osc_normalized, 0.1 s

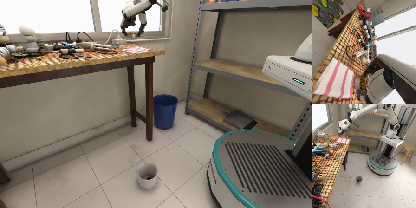R 811 -334 839, 25 -49 -84, 92 38 5, 34, tips 21 28 176, 20 103 177, 9 64 89, -14 60 80, -31 59 72. Camera 579 592 899, 8 -88 -48, -99 -10 2

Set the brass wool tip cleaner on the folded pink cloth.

[-0.036, 0.068, -0.061, 0.005, -0.002, 0.027, 0.73, 0.000, 0.000, 0.000, 0.000, 0.000, 0.000, 0.000, 0.000, 0.000, 0.000, 0.000, 0.000, 0.000, 0.000, 0.000]
